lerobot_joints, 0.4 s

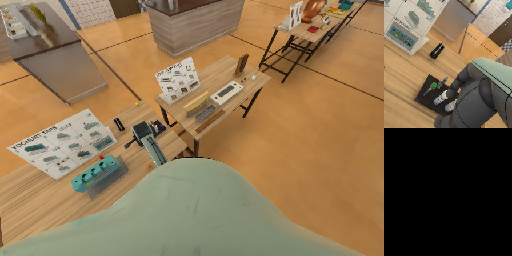R joints -38 7 114 2 -85 -3, 473 344 165, 0 0 -100, 74 67 0, 26, tips 20 24 149, 20 87 150, 8 52 90, -13 48 80. Torso joints 733. Base. Head 3 58. Camera 101 4 899, 53 3 -84, 5 -100 0
{"j1.pos": -38.2, "j2.pos": 7.3, "j3.pos": 114.5, "j4.pos": 2.4, "j5.pos": -84.8, "j6.pos": -3.2, "grip.pos": 23, "thumb_x.pos": 19.7, "thumb_y.pos": 24.5, "thumb_z.pos": 148.5, "index_x.pos": 19.8, "index_y.pos": 86.8, "index_z.pos": 149.7, "middle_x.pos": 7.9, "middle_y.pos": 52.4, "middle_z.pos": 89.8, "ring_x.pos": -13.2, "ring_y.pos": 48.2, "ring_z.pos": 79.9, "t1.pos": 732.8, "forward.pos": 0.0, "left.pos": 0.0, "turn_left.pos": 0.0, "pan.pos": 3.0, "tilt.pos": 57.6}

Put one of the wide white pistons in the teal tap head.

{"j1.pos": -38.4, "j2.pos": 7.1, "j3.pos": 114.8, "j4.pos": 2.2, "j5.pos": -84.9, "j6.pos": -3.1, "grip.pos": 22, "thumb_x.pos": 19.9, "thumb_y.pos": 24.7, "thumb_z.pos": 148.5, "index_x.pos": 20.1, "index_y.pos": 87.1, "index_z.pos": 150.1, "middle_x.pos": 7.8, "middle_y.pos": 52.4, "middle_z.pos": 89.9, "ring_x.pos": -13.2, "ring_y.pos": 48.2, "ring_z.pos": 80.0, "t1.pos": 732.8, "forward.pos": 75.4, "left.pos": -1.0, "turn_left.pos": -1.7, "pan.pos": 3.0, "tilt.pos": 57.6}
